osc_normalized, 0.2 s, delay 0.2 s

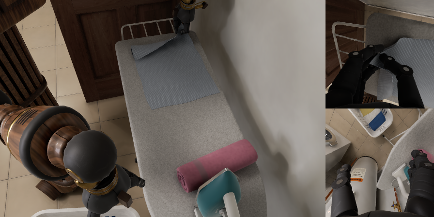R 700 -237 1114, 0 0 -100, 0 100 0, 126, tips 0 -75 145, 23 74 147, 0 74 147, -23 74 147. L 435 551 937, -17 13 -98, 76 -61 -21, 0, tips 0 8 145, 23 0 145, 0 -8 147, -23 1 145. Camera 885 -338 1719, -31 50 -81, 85 53 0

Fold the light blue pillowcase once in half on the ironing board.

[0.000, 0.000, 0.000, 0.000, 0.000, 0.000, -1.00, 0.000, 0.000, 0.000, 0.000, 0.000, 0.000, 0.000, 0.000, 0.000, 0.000, 0.000, 0.000, 0.088, -0.067, 0.019, -0.007, -0.005, -0.001, 1.00, 0.000, 0.000, 0.000, 0.000, 0.000, 0.000, 0.000, 0.000, 0.000, 0.000, 0.000, 0.000]
